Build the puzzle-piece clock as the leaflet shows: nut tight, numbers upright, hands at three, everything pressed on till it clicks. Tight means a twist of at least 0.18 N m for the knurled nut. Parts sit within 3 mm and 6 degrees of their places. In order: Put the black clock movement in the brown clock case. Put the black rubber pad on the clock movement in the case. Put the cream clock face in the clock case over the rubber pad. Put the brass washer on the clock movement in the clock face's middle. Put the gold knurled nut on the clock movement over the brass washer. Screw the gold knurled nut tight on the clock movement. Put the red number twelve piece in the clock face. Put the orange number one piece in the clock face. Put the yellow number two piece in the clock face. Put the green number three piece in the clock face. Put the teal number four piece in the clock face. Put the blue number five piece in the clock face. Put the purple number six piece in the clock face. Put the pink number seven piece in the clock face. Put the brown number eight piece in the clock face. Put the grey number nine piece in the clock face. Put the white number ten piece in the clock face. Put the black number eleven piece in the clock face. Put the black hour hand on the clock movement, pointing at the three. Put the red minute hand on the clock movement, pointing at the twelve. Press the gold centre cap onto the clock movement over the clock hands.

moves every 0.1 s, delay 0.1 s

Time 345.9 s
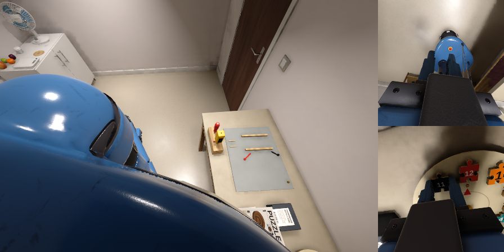C559 R672726186500600500506500400031e602635203 L425686334500600500599500515026e464650268

R501502500500500500514
R501502500500500500510
hold
hold
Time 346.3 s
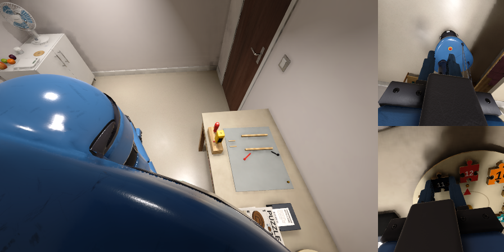C559 R672726186499600499506499400031e601636204 L424686335500600500599500515026e463650268

hold
hold
R499498500
R499490502
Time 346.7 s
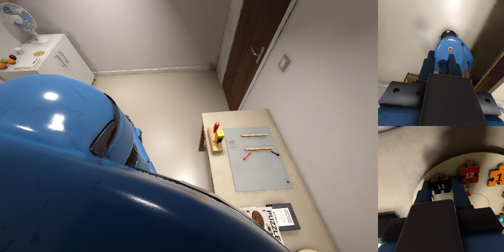C559 R671726186500600500506500400041e600636204 L424686335500600500599500515026e462650268

R499481505500501500500
R499476516500504500500
R497477528500507500500
R495485539500509500500
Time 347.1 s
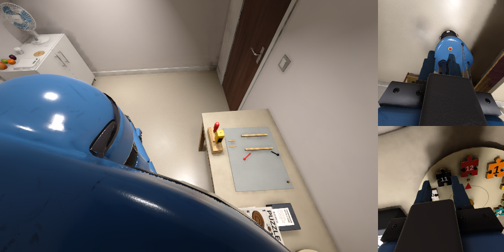C559 R671719189500600500503500400041e596639206 L424686335500600500599500515026e463650268

R494494547500510500486
R495498551500511500500
R495498551501512500500
R495499551501512500500
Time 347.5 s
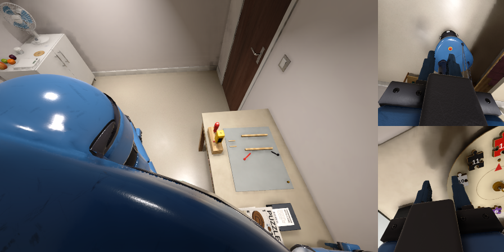C559 R669715209500600499488499401041e591642214 L424686335500600500599500515026e463650268

R495500551501512500500
R494500551500512500500
R493500551500511500500
R492501551501511500500
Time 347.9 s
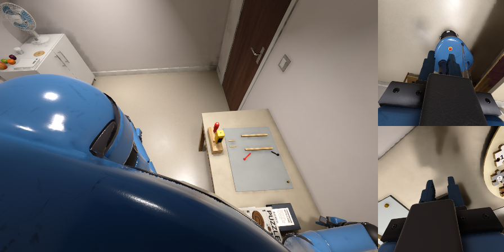C559 R667715232500600499469499405027e589643221 L424686335500600500599500515026e463650268

R493500551501511500500
R494500548501511500500
R494500544501510500500
R495500532500508500500
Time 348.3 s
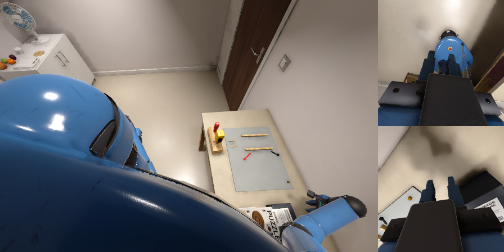C559 R664715254500600499454499411027e590641228 L424686335500600500599500515026e463650268

R497500520500505500500
R500499509
hold
R500500499
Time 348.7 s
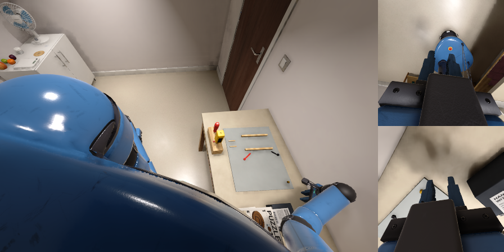C559 R663715264500600499446499416027e591640232 L424686335500600500599500515026e463650268

hold
hold
hold
B502501500
B505504500
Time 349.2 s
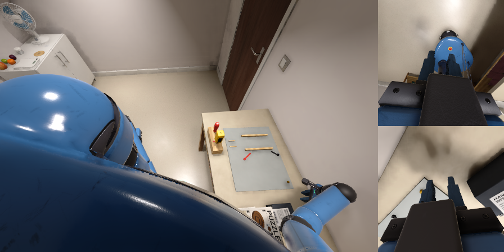C559 R663715264500600499446500416027e591640233 L424686335500600500599500515026e463650268

B510507500
B516511500
B521514500
B525517501
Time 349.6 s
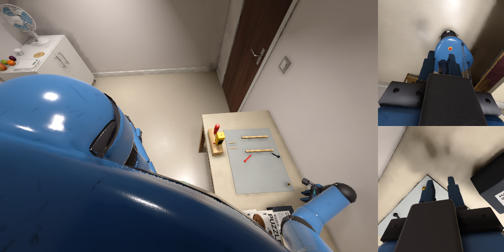C559 R663715265500600500447500416027e591640234 L424686335500600500599500515026e463650270

B529520501
B532522500
B535523500
B536524501
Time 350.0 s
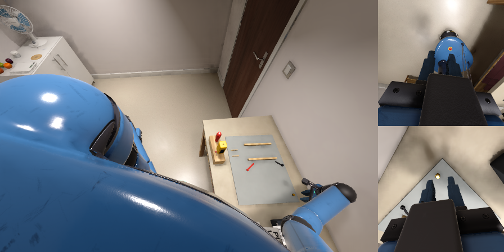C559 R662715264500600500447500415027e591640233 L424686335500600500599500515026e463650268

R500500501 B537526501
B537526500
B537525500
B535523501
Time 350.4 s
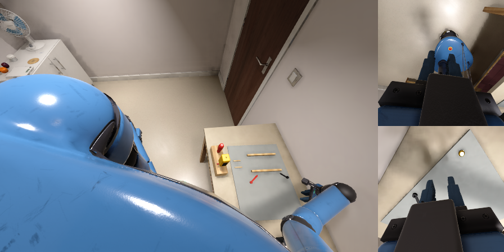C559 R662715264500600500447500415027e591640233 L424686335500600500599500515026e462650268

B533522501
B530520500
B526518500
B521515500
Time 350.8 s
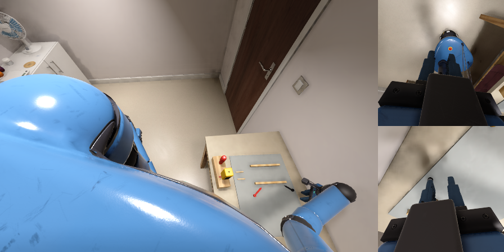C559 R662715264500600499447499415027e591640232 L424686334500600500599500515026e463650268

B517512500
B512508500
B506504500
hold
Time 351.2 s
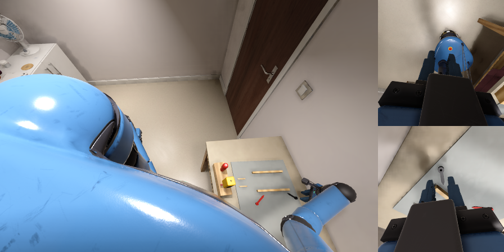C559 R663715264500600499447499415027e591640232 L424686334500600500599500515026e463650267

hold
hold
hold
hold
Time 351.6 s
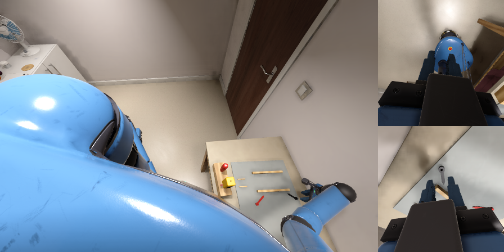C559 R662715264500600500447500415027e591640233 L424686335500600500599500515026e462650269

hold
hold
hold
hold
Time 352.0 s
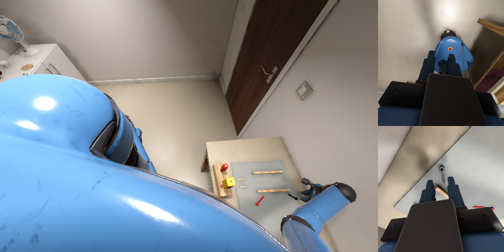C559 R663715264500600499447500415027e591640232 L424686334500600500599500515026e463650268

R501504497500502500500
R502510496500504500500
R501517498
R500522500
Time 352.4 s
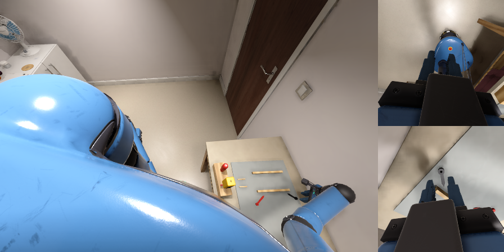C559 R663717263500600499444500417027e592640233 L424686335500600500599500515026e463650269

R500523500
R500522500
R500517499
R500511500
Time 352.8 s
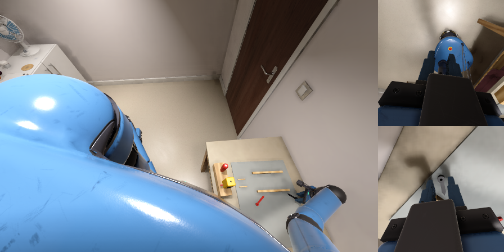C559 R663728263500600499444499417027e595637234 L424686335500600500599500515026e463650268

R500506500
R500503500500500500485
hold
R500501499
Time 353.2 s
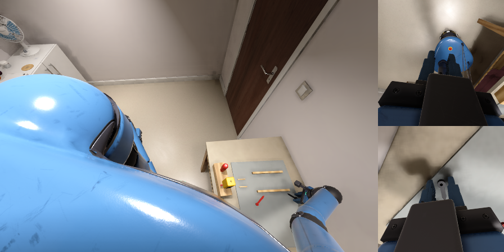C559 R663731263500600499444499417027e598636235 L424686335500600500599500515026e463650268

hold
hold
hold
hold
hold
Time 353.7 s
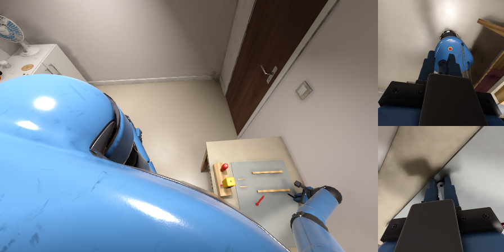C559 R663731263500600499444499417015e598636235 L424686335500600500599500515026e463650268

hold
hold
hold
R499499500
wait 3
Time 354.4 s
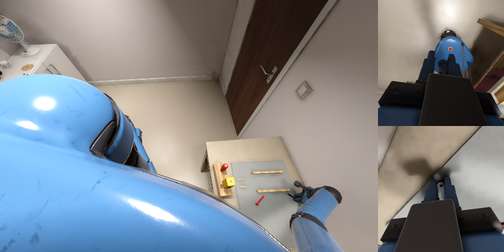C559 R663731263500600499444499417015e597636235 L424686335500600500599500515026e463650268

R500493500
R500484499
R500474498500499500500
R500467495500496500500
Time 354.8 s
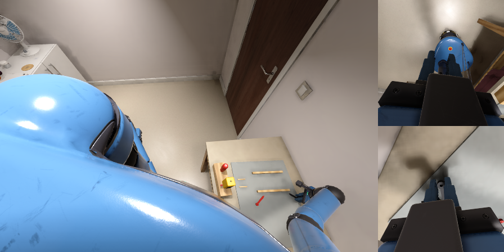C559 R663726263500600499444500417015e595638234 L424686335500600500599500515026e462650268

R502471485500488500500
R504482474500479500500
R505492465500472500500
R506498459500468500500
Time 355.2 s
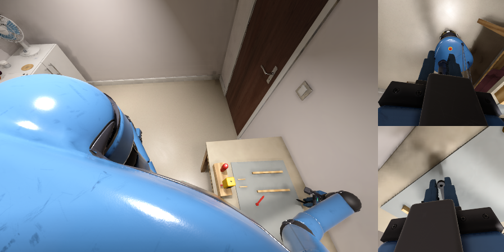C559 R664716254501600500465500406015e590641229 L424686335500600500599500515026e463650268

R506500457499467500500
R505500458499466500500
R504500459499466500500
R504500459499466500500
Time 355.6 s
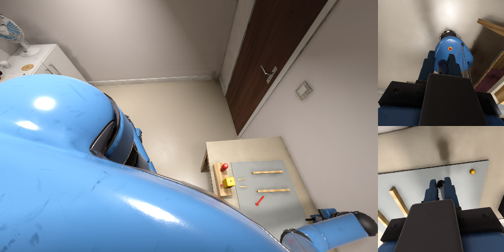C559 R666716236501600500516500401015e588643223 L424686335500600500599500515026e462650268

R504500458500466500500
R505500458500466500500
R506500458499466500500
R505499457499466500500
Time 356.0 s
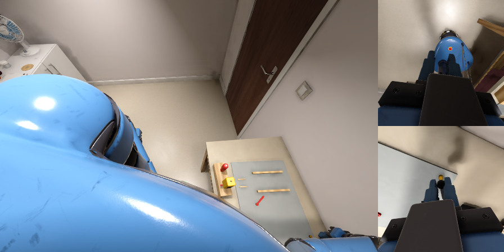C559 R668716217501600501563500422015e589643217 L424686335500600500599500515026e463650268

R505499457500466500500
R505499457500466500500
R505499458499466500500
R505499460499466500500
